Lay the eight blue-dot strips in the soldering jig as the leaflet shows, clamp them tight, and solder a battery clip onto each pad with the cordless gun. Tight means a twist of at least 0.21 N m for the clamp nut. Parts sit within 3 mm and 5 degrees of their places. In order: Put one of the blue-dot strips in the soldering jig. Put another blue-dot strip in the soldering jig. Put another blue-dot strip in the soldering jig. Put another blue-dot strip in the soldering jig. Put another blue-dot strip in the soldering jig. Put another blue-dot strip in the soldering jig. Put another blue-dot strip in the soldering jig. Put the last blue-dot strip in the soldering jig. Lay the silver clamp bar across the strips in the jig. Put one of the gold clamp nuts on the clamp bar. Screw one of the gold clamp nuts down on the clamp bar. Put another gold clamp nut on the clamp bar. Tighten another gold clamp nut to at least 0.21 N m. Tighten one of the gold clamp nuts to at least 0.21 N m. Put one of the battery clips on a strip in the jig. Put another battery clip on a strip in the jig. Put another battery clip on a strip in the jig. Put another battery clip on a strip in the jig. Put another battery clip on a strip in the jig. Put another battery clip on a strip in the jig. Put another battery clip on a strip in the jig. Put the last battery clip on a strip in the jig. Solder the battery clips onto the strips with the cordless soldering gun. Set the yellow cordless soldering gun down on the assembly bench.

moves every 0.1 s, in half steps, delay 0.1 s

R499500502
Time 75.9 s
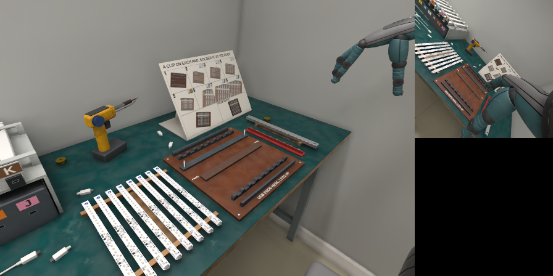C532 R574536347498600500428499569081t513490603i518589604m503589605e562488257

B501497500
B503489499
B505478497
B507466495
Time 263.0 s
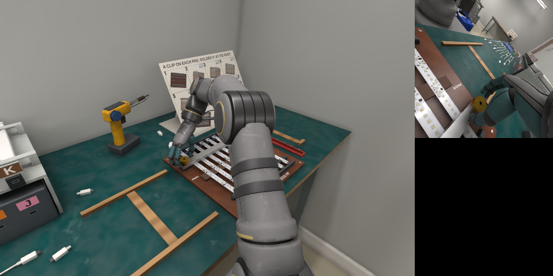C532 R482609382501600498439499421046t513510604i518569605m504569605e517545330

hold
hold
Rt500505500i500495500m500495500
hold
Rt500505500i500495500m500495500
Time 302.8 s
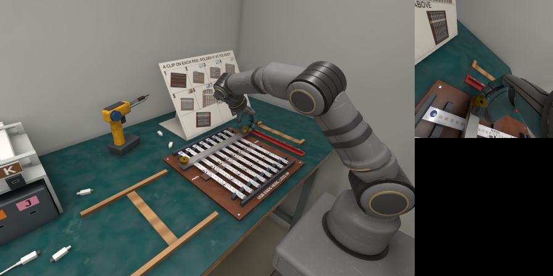C532 R543609430500600503593499537019t513522604i518555605m502553605e555541354

hold
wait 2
Rt505519494i499486495m501494497
Rt500501500i500499500m500499500
Rt500499500i500501500m500501500
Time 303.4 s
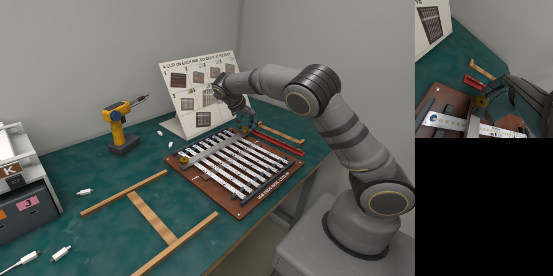C532 R543609430501600502594498534021t512522604i519556606m502554605e555542355

Rt500498500i500501500m500501500
Rt501498500i500502500m500502500
Rt501498500i500502500m500502500
Rt501493500i499508500m500509500
Rt500490500i499512499m501515499
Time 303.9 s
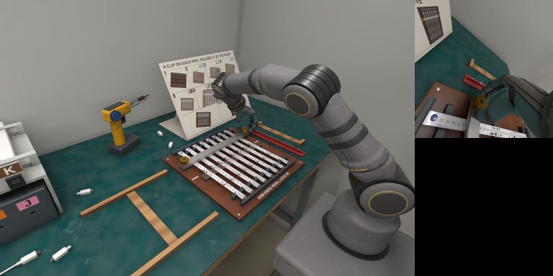C532 R542609430501600502594498534027t513519604i519559606m502557606e555542355

Ri499509499m501512499
Rt500495500m501506500
hold
hold
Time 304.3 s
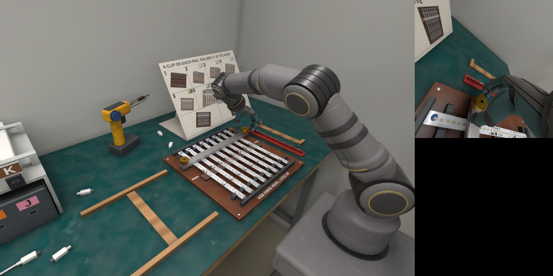C532 R542609430501600502594498534047t513510604i518569605m503569605e555542355

R502492499
R502478501i500499500
R502472499500490500500
R501478502500472500500
R500488500500454500500
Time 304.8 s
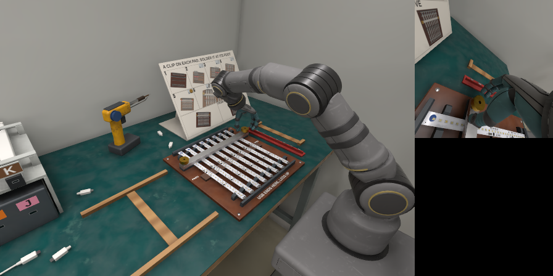C532 R543606430501600502593498536047t513509604i518569605m503569606e556540354

R500496500500440500500
R502498499500436500500
R500500500500434500500
R500500500500434500500
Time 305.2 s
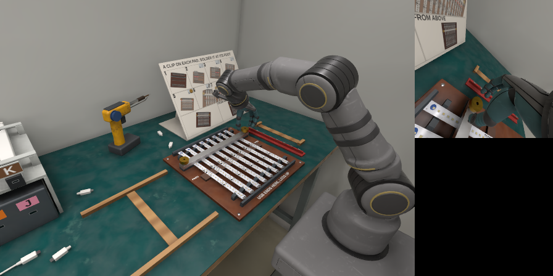C532 R543605431500600502579498562047t513509604i518568605m503569606e562534349

R500500500500434500500
R502500499500434500500
R502500499500434500500
R500500500501434502500
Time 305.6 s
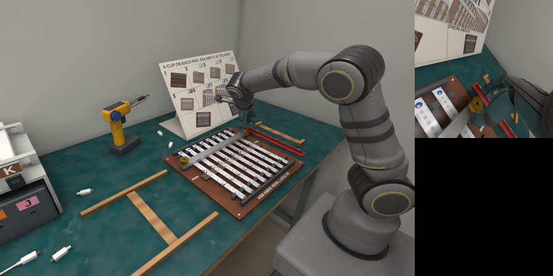C532 R543606432500600502553498585047t513509604i518568605m503569606e570529346

R501500502501434502500
R501500502500434500500
R501498502500434500500
R501498502500434500500
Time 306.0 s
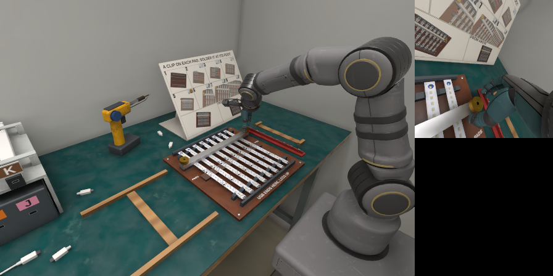C532 R543606433499600502520498598047t513509604i518568605m503569606e578526345

R500498500498434501500
R500500500498434501500
R500500500498434501500
R501500502501432502500
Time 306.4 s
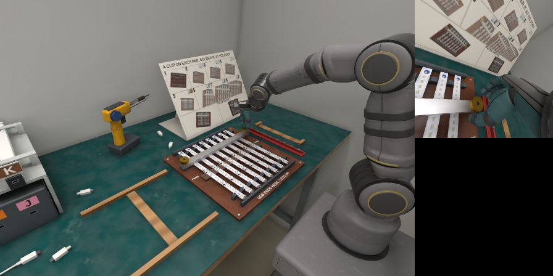C532 R542606434498600500485499599047t513509604i518568605m503569606e584524345

R501500502501432502500
R502498501502434499500
R501496502502434499500
R501496502502434499500
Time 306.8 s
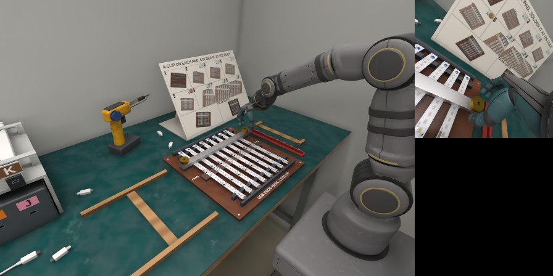C532 R542606435498600500452499588047t513509604i518568605m503569606e587524347

R501498502501432502500
R499498502501432502500
R499498502501432502500
R498498501501432502500
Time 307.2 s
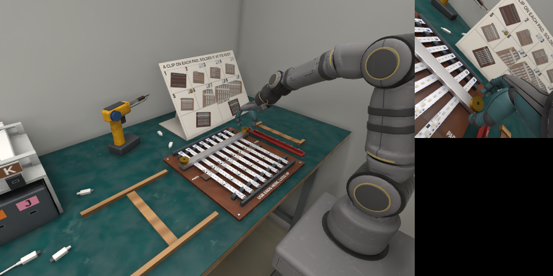C532 R541606435498600499424499566047t513509604i518568605m503569606e588525351

R501498502501432502500
R501500502500432500500
R501500502500432500500
R501500502500432500500
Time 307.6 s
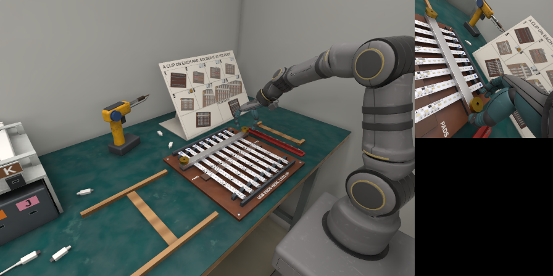C532 R540605435499600499406499535047t513509604i518568605m503569606e586527357

R501500502498434501500
R502500499498434501500
R500502500498434501500
R500502500500434500500
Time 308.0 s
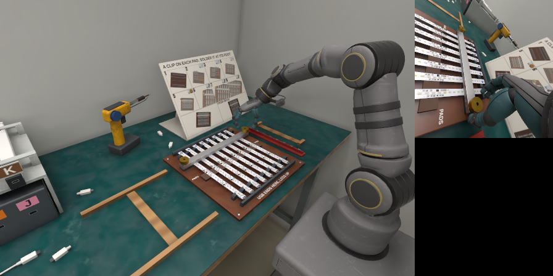C532 R538605435499600498400499500047t513509604i518568605m503569606e585531365

R501502502500434500500
R501500502500434500500
R500500500500434500500
R500500500500434500500
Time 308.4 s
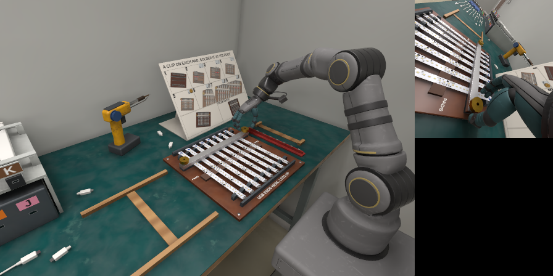C532 R538606434500600498406499465047t513509604i518568605m503569606e583536372

R500500500498434501500
R501500502498434501500
R500500500498434501500
R500500500500444500500
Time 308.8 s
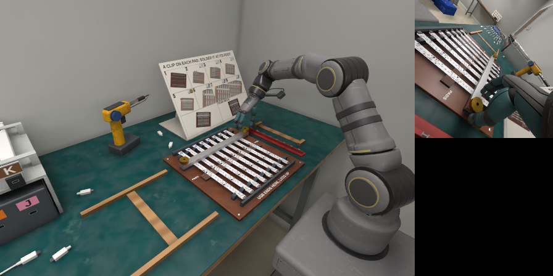C532 R537606433500600498424499435047t513509604i518568605m503569606e581543379

hold
R500500500
R500500500500494500500
hold
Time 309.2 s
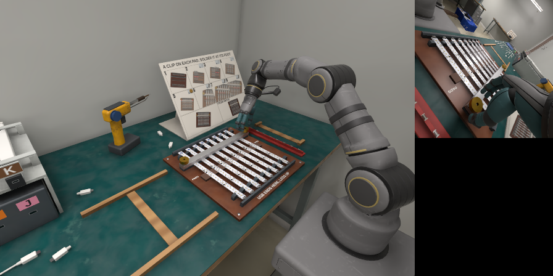C532 R537606432500600498439499421047t513509604i518568605m503569606e579546382

hold
hold
R500504500e493502498
R502508499
R502512499
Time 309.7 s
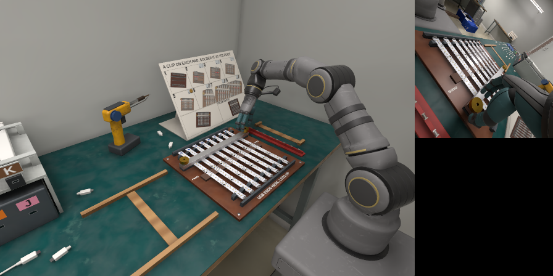C532 R537606432501600498439499421047t513509604i518568605m503569606e579546382

R502514501
R501514502
R500512500
hold
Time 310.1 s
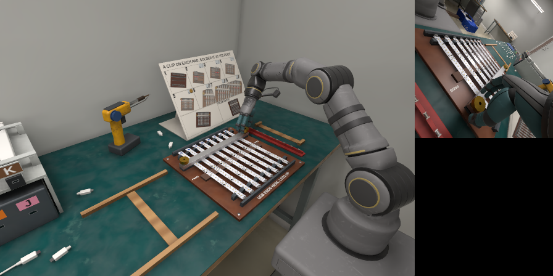C532 R537608432500600498439499421047t513509604i518568605m503569606e578547382

hold
hold
hold
Rt500505500i500495500m500495499
hold
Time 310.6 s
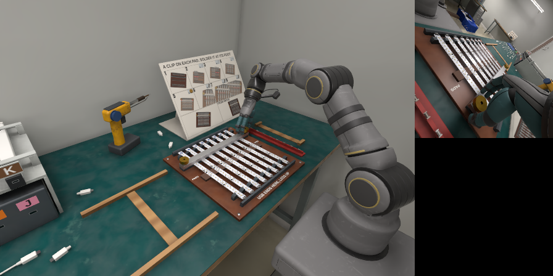C532 R537609432501600498439499421045t513510604i518568605m503568605e578547382

Rt500505500i500495500m500495500
Rt500504500i500495500m500496500
Rt500504500m500496500
Rt500504500i500496500m500495500
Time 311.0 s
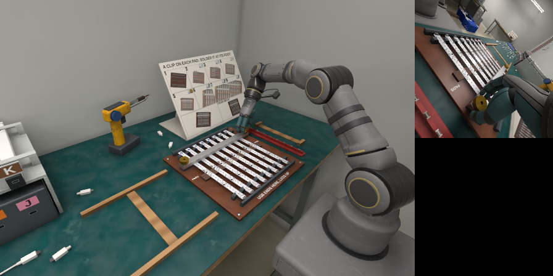C532 R537609432501600498439499421034t513516604i518561605m503562605e578547382

Rt500504500i500496500m500495500
Rt500504500i500496500m500496500
Rt500504500i500496500m500495500
Rt500501500i500496500m500495500
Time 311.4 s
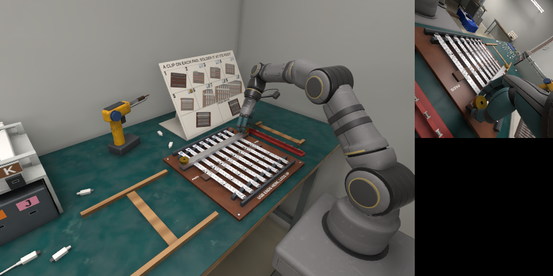C532 R537609432501600498439499421025t513519605i518557605m503557605e578547382

Rt500499500i500501500
Rt500508498i500497499m500499499
R501500502t502522493i499488496m500495497
Rt502528491i499484495m500493497
Rm501492497
